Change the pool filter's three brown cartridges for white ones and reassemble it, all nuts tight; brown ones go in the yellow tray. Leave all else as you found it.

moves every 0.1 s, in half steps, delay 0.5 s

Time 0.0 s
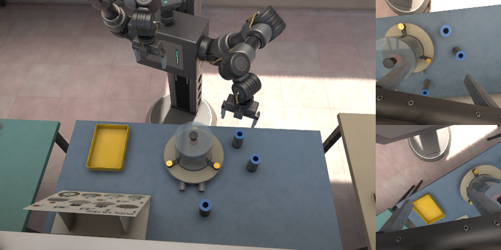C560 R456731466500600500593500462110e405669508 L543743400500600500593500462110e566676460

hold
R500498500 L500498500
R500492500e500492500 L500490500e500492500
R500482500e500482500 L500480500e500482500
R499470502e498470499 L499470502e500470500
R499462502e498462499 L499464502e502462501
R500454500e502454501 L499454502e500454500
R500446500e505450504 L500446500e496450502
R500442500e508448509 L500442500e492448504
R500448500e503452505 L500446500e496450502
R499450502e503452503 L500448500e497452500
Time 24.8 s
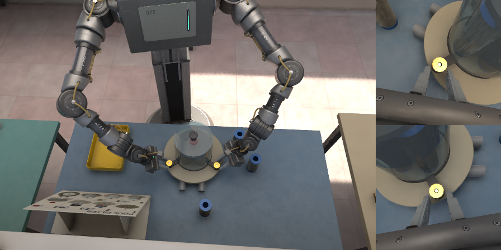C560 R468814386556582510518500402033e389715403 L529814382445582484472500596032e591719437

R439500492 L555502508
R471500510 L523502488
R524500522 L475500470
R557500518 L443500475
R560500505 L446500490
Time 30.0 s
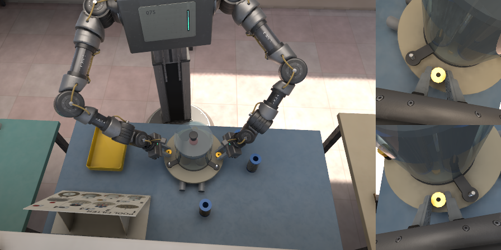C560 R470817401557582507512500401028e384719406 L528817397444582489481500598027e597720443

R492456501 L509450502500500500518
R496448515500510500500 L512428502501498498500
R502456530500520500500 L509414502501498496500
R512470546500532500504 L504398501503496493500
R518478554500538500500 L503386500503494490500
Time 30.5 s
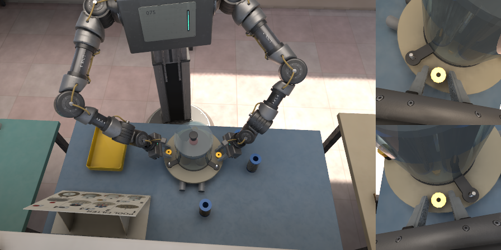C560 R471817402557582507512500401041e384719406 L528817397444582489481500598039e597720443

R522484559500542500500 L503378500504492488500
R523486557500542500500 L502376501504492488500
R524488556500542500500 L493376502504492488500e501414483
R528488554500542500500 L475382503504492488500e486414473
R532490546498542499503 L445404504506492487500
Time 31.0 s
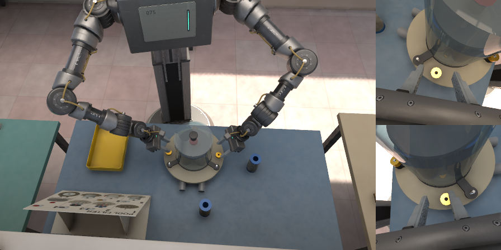C560 R471806407557582498497500400045e378716407 L530797397447584488479500598057e605705444

R537492540498542499500e570540503 L415430506505490484500
R544496535500544500500e594540499 L392460510504490485500
R549498529502542501494 L386480511504492488500
R548500521500536500500e614540512 L407496510503494493500
R544500515499530502500e613544522 L437500508502496494500
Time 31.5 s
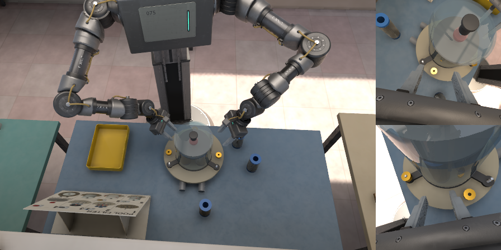C560 R477803421553582479462500407045e384726410 L528768398456589487471500596057e604686439

R540500514499528502500e617548533 L458500504501498496500
R537500515502526501500e639516522 L473498504
R540500517502524501500e687438492
R532502505500522503500e710368485
R527502499496522505500e691372505
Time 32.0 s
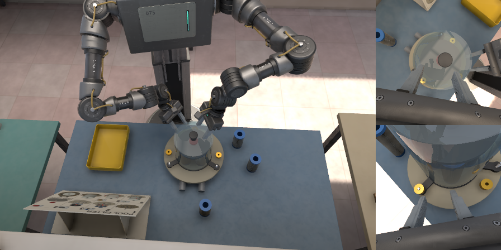C560 R488802428544582462434501425042e408736411 L504761399466593488465500594057e583680424

R521504499498524506500e650410531
R521500506499524504500e615444542
R510500503500516503500e566468530
R504500501
hold
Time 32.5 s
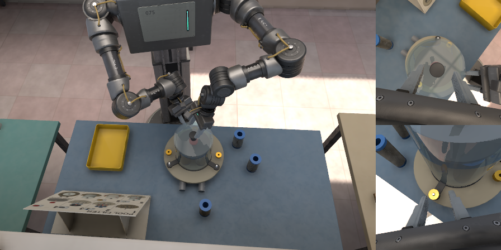C560 R497802432537582455421502439042e448722412 L500761400468594488464500593057e579680422

hold
hold
R503524497
R505550491e467542499
R504566488e453560498
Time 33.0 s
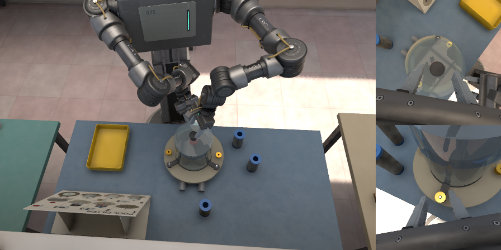C560 R501802433529582451414501450042e463714418 L500761400468594488464500593057e580680422

R503562487500500500494e452556499
R501540493e463540501
R500516497500500500500e474524500
R502502501500500500505
R500500500
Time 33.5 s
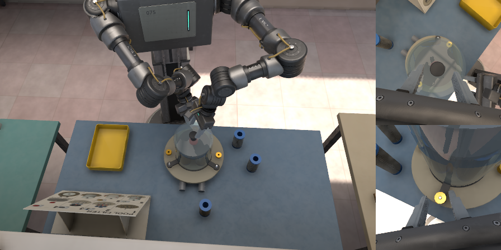C560 R501807432529582451414500450042e461717418 L500761400468594488464500593057e580680422

hold
R498500499500500500464
hold
hold
hold
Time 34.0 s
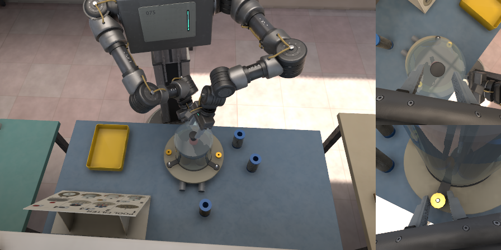C560 R502815431528582450413500450036e453726418 L500761400468594488464500593057e580680422

hold
hold
R497500500500498500500
R497500500500484500500e475492483
R497500500500468500500e458478466
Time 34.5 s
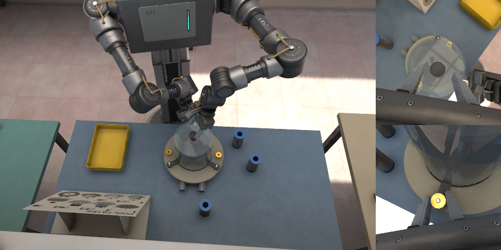C560 R502815431529582450413500450028e453726418 L500761400468594488464500593057e580680422

R499500502500458500500e454464458
R499500502500454500500e462456461
R497500503500456503500e466458465
R496500502500456503500e464466471
R496500502499456502500e456480475
R497498500500458500514e454488478
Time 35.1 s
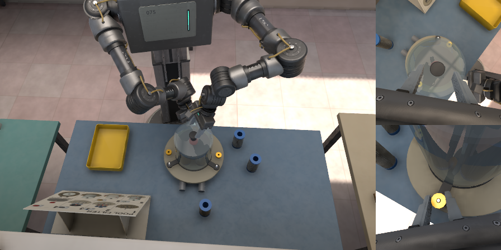C560 R502815431533582453418500442027e449724415 L500761400468594488464500593057e580680422

R497498500500472500505
hold
hold
hold
hold
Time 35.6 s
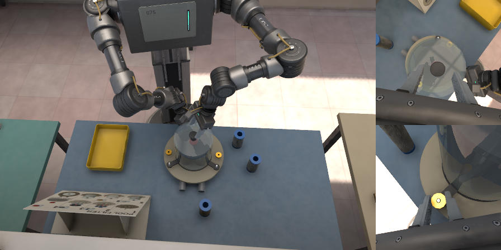C560 R503815431548582468445500416027e441716407 L500761400468594488464500593057e580680422

hold
hold
Re493508502
R502500501500512500500e482526506
R500500500500524500500e470548512
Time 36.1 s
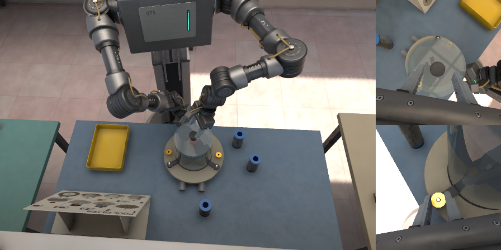C560 R503815431552582475456500410032e437715405 L500761400468594488464500593057e580680422

R498500499500532500500e466564519
R494500501500532500500e463570524
R479498506500522500500
R466498514
R478496518
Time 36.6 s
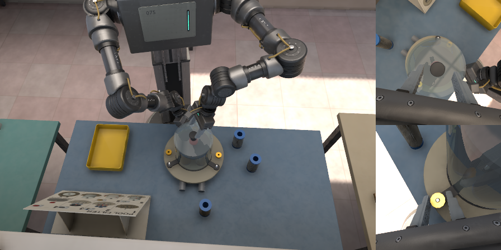C560 R503815431550582472452500412032e434719406 L500761400468594488464500593057e580680422

R500498516
R538500495
R556502468
R541502459
R504500473
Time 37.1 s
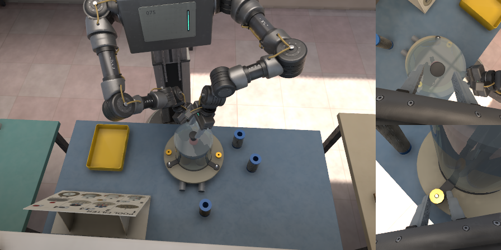C560 R500814433545582465437501422033e427728409 L500761400468594488464500593057e580680422

R463500504
R442498533
R456500539
R490500528
R534500496499500502500
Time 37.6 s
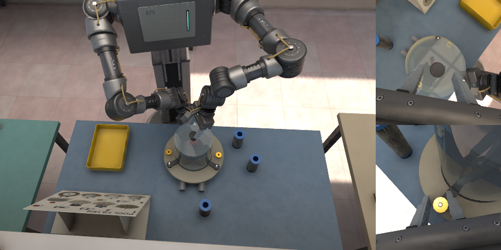C560 R505814429544582464437500423032e431729410 L500761400468594488464500593057e580680422

R556500466
R540500457
R505500471
R463500504
R442498533
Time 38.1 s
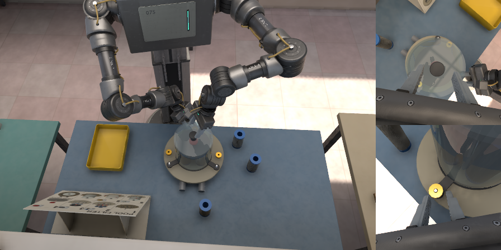C560 R499814434545582464437500422032e428730410 L499761400468594488464500593057e580680422

R456500542
R490500528
R534500496
R556502466
R540500457
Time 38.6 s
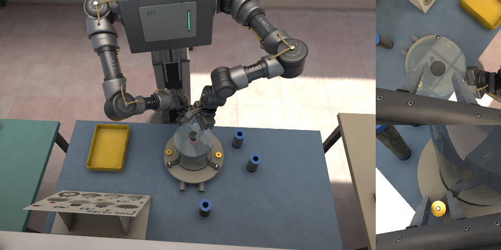C560 R503814430545582464437500422034e427729409 L500761400468594488464500593057e580680422

R505500471
R465498502
R444498534
R456500542
R490500528
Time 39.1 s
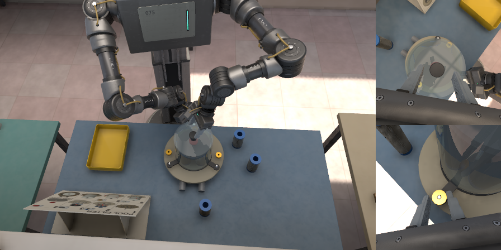C560 R503814431544582463437499423033e429731410 L499761400468594488464500593057e580680422

R534502496
R555502467
R540502457
R510500469
R481498498
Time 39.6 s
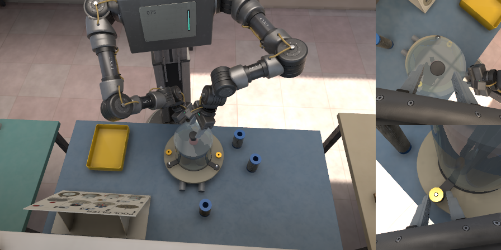C560 R499814433545582464437500422032e425730409 L500761400468594488464500593057e580680422

R474498523
R476500524
hold
R499500502
hold
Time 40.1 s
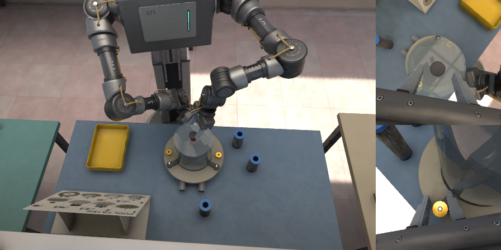C560 R505814428544582464437499422032e428730410 L500761400468594488464500593057e580680422

hold
R482500506e494494495
R467500512e488492493
R476502520
R502502517
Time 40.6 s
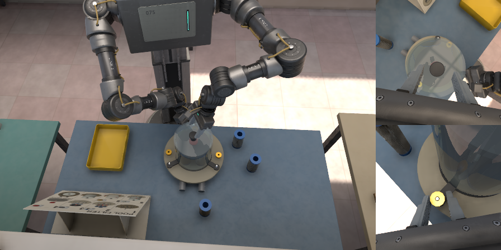C560 R502814431545582464437500422032e426731410 L500761400468594488464500593057e580680422

R536502493
R555500467
R541498459
R507498472
R465498502
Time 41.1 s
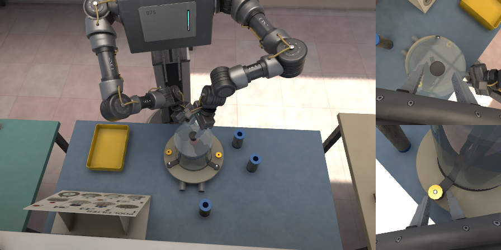C560 R498814434545582464437500422032e426731410 L500761400468594488464500593057e580680422

R442498533
R455500540
R489502527
R535502495
R556502466
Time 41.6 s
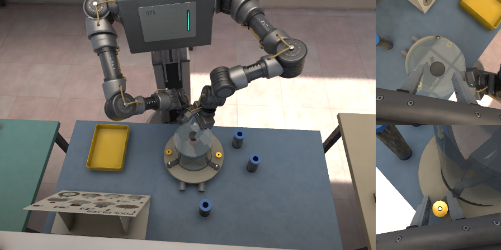C560 R505814428544582464437500422033e427730409 L500761400468594488464500593057e580680422

R541500459
R506498474
R461498504
R442498533
R456500539
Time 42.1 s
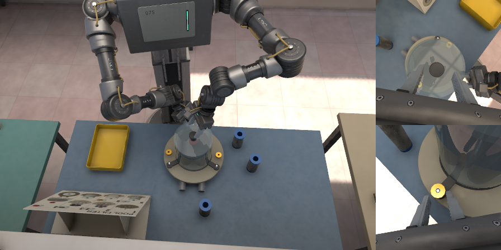C560 R500814434544582463437499422033e426732411 L499761400468594488464500593057e580680422

R490502525
R535502495
R556502466
R541500459
R505498471
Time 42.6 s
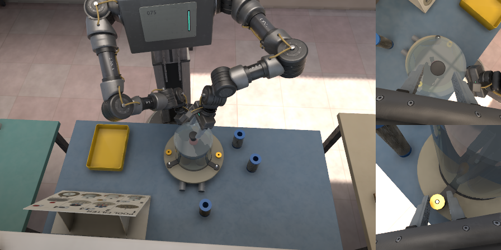C560 R501814431545582464437500422034e425731409 L500761400468594488464500593057e580680422

R462498505
R443498536
R455500543
R490500528
R535500498
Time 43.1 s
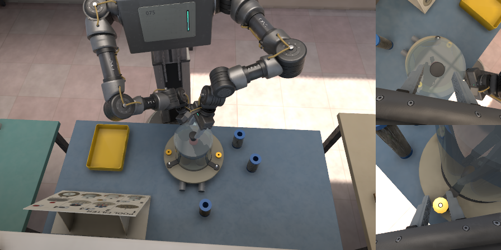C560 R506815429544582463437500422032e428732411 L500761400468594488464500593057e580680422

R556500468
R538500459
R504498473
R462498503e477486487
R444498534
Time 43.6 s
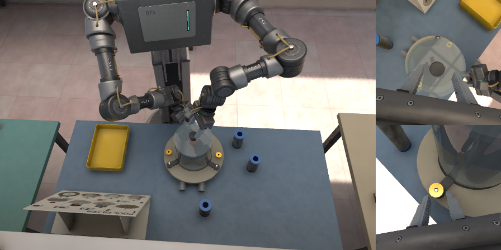C560 R499814434545582464437500422032e424733410 L500761400468594488464500593057e580680422

R459502539
R491502527
R518502499
R523500478
R517498475
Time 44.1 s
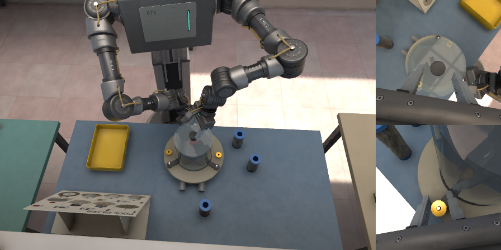C560 R504814429545582464437500422033e425731410 L500761400468594488464500593057e580680422

R507496488
hold
hold
R500500500
R500500500500500500468
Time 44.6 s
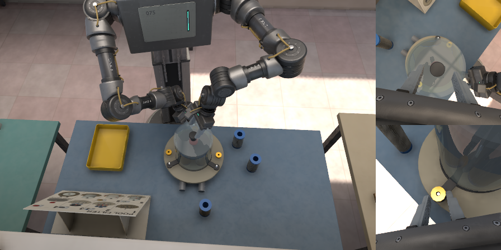C560 R502814432544582464437500422032e425732410 L500761400468594488464500593057e580680422

hold
R500500500
hold
hold
hold
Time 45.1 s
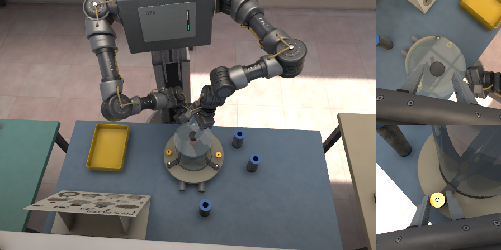C560 R502814431544582464437500422032e425732410 L500761400468594488464500593057e580680422

R498496499
R498488499
R498484499
hold
hold
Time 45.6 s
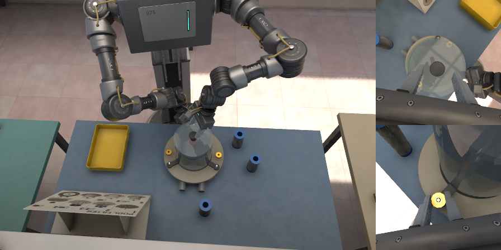C560 R502814431545582464437500422026e425732410 L500761400468594488464500593057e580680422

hold
R497482503500494500500
R497466507500486500500
R494458513500474500500
R493462518500466500500
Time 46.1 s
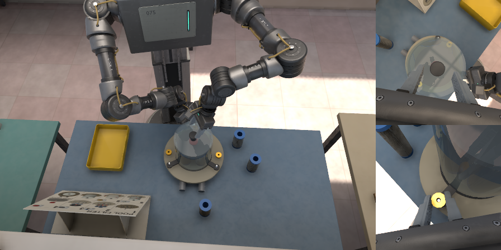C560 R502812431545582464437500422026e424732410 L500761400468594488464500593057e580680422

R492464522500460500500
R494464523500456500500
R493464525500456500500
R491464524500456500500
R490464525500456500500
R491464524501456498500
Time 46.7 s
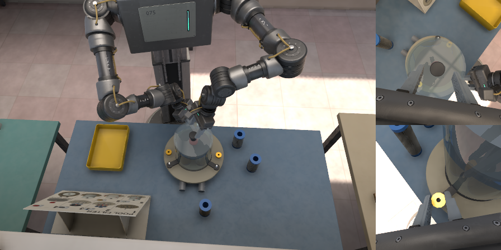C560 R501805433549582471449500414026e422726406 L500761400468594488464500593057e580680422

R490466525501456498500
R487468523502458501500
R467472512500464500500e470452486
R449480500500476500500e448464491
R452502487500500500500
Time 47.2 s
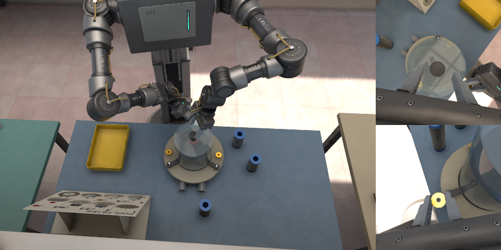C560 R500796439557582490483499401026e417714401 L500761400468594488464500593057e580680422

R469524478500524500500
R487538474500538500500
R497540472500544500500
R501540473500544500500
R500542474500544500500
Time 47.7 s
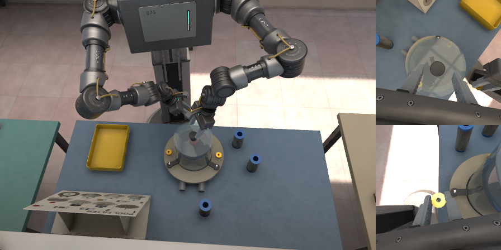C560 R492789442557582508515499401026e407705398 L500761400468594488464500593057e580680422

R497542475500544500500
R496542473500544500500
R496540473500544500500e509546520
R497538475500542500500e512544520
R498538477500540500500e511544522
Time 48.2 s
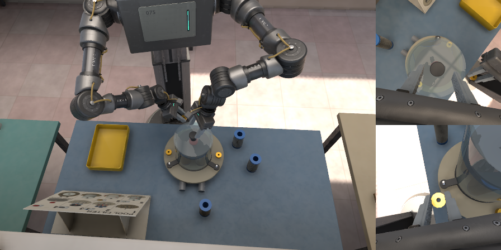C560 R490798436557582491484500401026e404717402 L500761400468594488464500593057e580680422

R496538479497536500500e510544523
R496538486497526500500e511532519
R498538493e510522513
R500528497500504500500
R500516500
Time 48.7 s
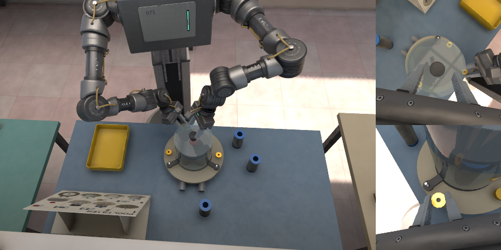C560 R489807430551582473452500412026e405726406 L500761400468594488464500593057e580680422

R500504500
hold
hold
R499500502500500500514
hold
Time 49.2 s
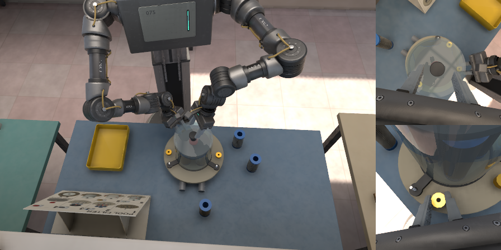C560 R488816427544582464437500422026e407734410 L500761400468594488464500593057e580680422

hold
hold
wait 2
R499488502 L497516500
R495468503 L494542498
R484446497500500500514 L493564497
